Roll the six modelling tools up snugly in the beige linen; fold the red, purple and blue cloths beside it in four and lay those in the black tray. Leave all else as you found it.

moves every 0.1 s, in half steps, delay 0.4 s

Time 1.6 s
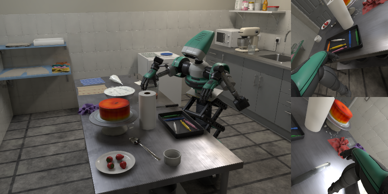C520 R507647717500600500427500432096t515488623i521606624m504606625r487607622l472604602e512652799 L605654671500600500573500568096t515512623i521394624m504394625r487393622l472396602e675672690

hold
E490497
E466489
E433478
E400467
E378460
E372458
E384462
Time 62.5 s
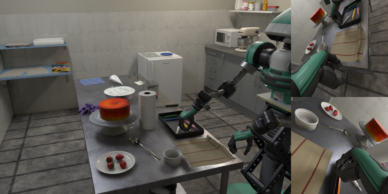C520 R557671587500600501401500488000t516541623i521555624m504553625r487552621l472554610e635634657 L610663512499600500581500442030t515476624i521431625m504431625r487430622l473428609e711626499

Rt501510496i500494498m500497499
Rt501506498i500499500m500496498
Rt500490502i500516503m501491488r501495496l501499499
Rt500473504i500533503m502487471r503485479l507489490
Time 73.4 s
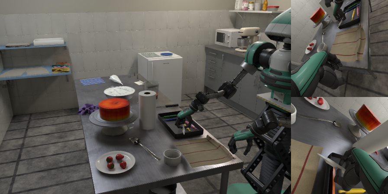C520 R556674591500600500400500502003t518533606i519558607m506544565r490541558l478541552e635634656 L610663512499600499581500442030t515476624i521431625m504431625r487430622l473428609e711626499

R530504425498480499500
R528508431498486499500
R525512439
R521516446499498502500
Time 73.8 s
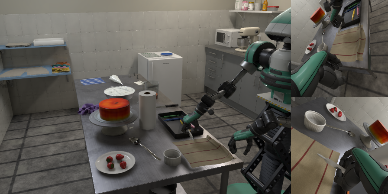C520 R562674574500600501402500481003t518533606i519558607m506544565r490541558l478541552e634632649 L610663512499600499581500442030t515476624i521431625m504431625r487430622l473428609e711626499

R519520453
R516524463e497488476
R512524474e490484486
R505524485e490488491
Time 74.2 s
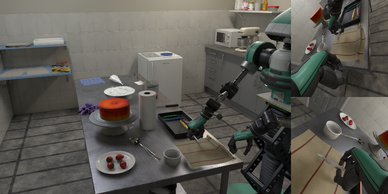C520 R568677560500600500404500474003t518533606i519558607m506544565r490541558l478541552e635630640 L610663512499600499581500442030t515476624i521431625m504431625r487430622l473428609e711626499

R505522491e494492492
R504516495e495494496
R501510496e494494498
hold
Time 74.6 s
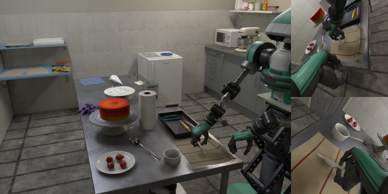C520 R571682553499600500404499473003t518533606i519558607m506544565r490541558l478541552e634628636 L610663512499600499581500442030t515476624i521431625m504431625r487430622l473428609e711626499

hold
hold
hold
R502502501
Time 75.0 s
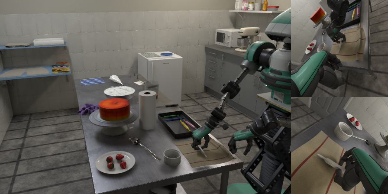C520 R571685552499600500404499473003t518533606i519558607m506544565r490541558l478541552e633627635 L610663512499600499581500442030t515476624i521431625m504431625r487430622l473428609e711626499

R502506501e494494500
R500508500501502498500t500503499i500496499r500501499e492490500
R498508499e492490498
R500508500499502497500e494494500
R500504500e493494502
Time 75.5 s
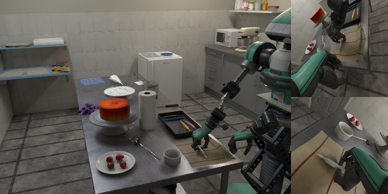C520 R571685552499600500404499473003t518533606i519558607m506544565r490541558l478541552e633626635 L610663512499600499581500442030t515476624i521431625m504431625r487430622l473428609e711626499

R501504503
hold
hold
hold
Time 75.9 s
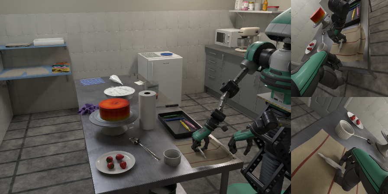C520 R571687552501600500403500475003t518533606i518558608m506544565r490542557l478541552e631625635 L610663512499600499581500442030t515476624i521431625m504431625r487430622l473428609e711626499

Rt500502499i500498499
Rt500500501i500499500
Rt500499500i500501500
Rt500498500i500502500
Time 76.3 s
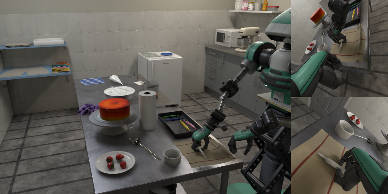C520 R571687552501600500403500475003t518534606i518558608m506544565r490542557l478541552e631625635 L610663512499600499581500442030t515476624i521431625m504431625r487430622l473428609e711626499

Rt500497501i500503500
Rt500496501i499503500
Rt500492500i499509500m500499504r500498502l500499502
Rt500495500i499507500m500500506r500499504l500499504
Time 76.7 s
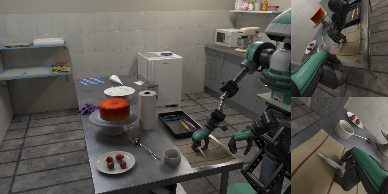C520 R571687552501600500403500475004t518533606i518559608m506544565r490542557l478541552e631625635 L610663512499600499581500442030t515476624i521431625m504431625r487430622l473428609e711626499

Rt500498500m500500506l500499503
Rm500500505r500500502
Ri500499500m500499504r500500502l500500502
hold
